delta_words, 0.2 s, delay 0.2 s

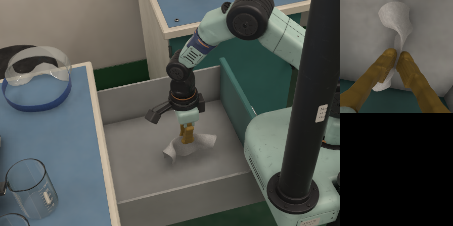R -18 799 713, 0 100 0, -23 0 97, 2. Camera 889, -5 71 70, 100 7 0

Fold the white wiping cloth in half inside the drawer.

R right 0 open 3
